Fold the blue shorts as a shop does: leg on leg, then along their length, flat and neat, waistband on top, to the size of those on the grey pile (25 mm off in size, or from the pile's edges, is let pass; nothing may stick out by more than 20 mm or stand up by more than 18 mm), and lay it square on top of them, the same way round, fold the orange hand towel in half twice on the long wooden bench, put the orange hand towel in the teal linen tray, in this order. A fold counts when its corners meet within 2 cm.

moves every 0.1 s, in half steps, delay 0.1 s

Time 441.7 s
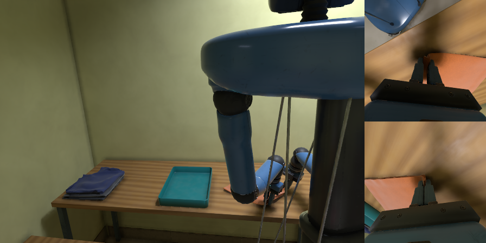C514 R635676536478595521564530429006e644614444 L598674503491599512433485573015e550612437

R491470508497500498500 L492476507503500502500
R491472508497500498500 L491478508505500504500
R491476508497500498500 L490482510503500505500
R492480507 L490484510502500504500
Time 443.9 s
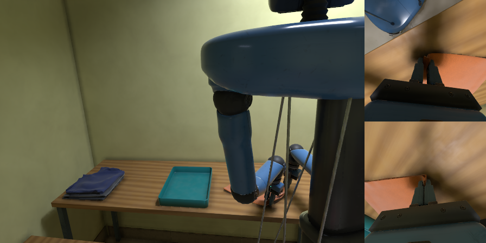C514 R635675535487599511567517428006e643613449 L599675503492599512433486573015e550612437

hold
hold
hold
hold
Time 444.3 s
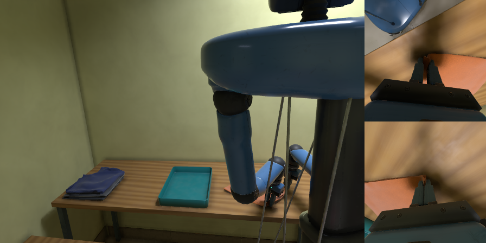C514 R635676535488599510567516427005e643613449 L599676502492599512433486573015e550612436

hold
R500500500501500498540 L500500500500500500533
R500500500501500498540
R500500500500500500540
R500500500500500500538
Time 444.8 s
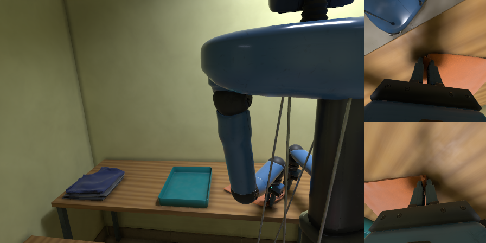C514 R635676535488599511567516427017e643613449 L599676502492599512433486573017e550612436

hold
hold
hold
hold
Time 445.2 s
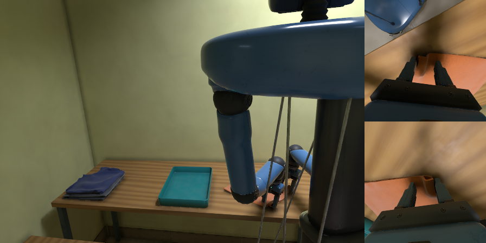C514 R635676535488599511567516427048e643613449 L599676502492599512433486573048e550612436

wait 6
R502494497498500499500 L500494497498500499500
R505486494497500498500 L501486496497500498500
R507472495494502495500 L501474498495500496500
R504460498492502494500 L499462502494500495500
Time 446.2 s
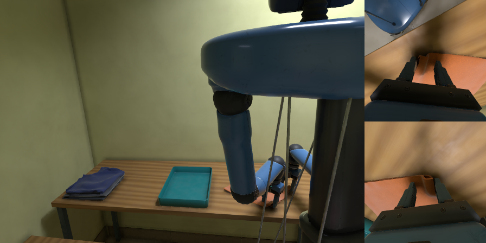C514 R636674534489599509567514427048e643613449 L599674502493599511433487573048e550612436

R491452511492500494500 L489456511494500495500
R480454522494500495500 L479456524495500496500
R473462532495500496500 L470462535495500496500
R467472535495500496500 L462472542495500496500
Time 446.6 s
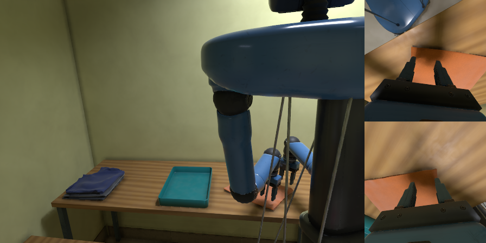C514 R635666536493600505567508426048e642612454 L597666503496600507432492573048e549612438

R462484539494500495500 L458484541494502495500
R459496539492502494500 L458492538492502494500
R458500541492502494500 L456498539492502494500
R458500541493502492500 L455500541492502494500
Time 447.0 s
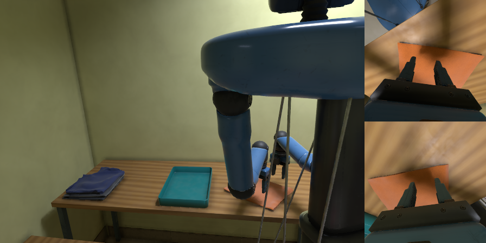C514 R627661544497600500567503426048e639609466 L589661512500600503433498574048e548611443

R458500541493502492500 L456500539492502494500
R458500541492502494500 L457500535492502494500
R458500538492502494500 L456500537494502495500
R458500534494500495500 L454502535494502495500
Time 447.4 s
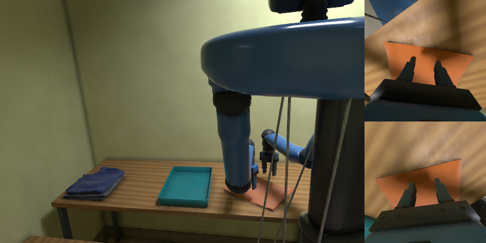C514 R618662553502600494566494425048e633603480 L579661521505600496434506575048e547609450

R461500530495500496500 L458502534494502495500
R466500527497502495500 L463500527497502495500
R476500517 L474500520
R484498510498500499500 L485498513498500499500
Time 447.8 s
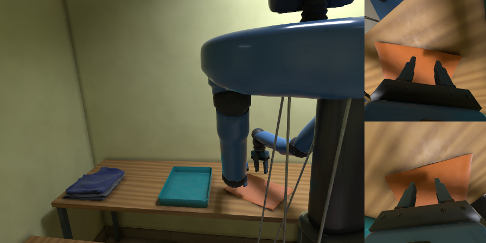C514 R608662561507599489564487425048e627594491 L569662529510599491436514576048e545607457

hold
hold
hold
L500500500
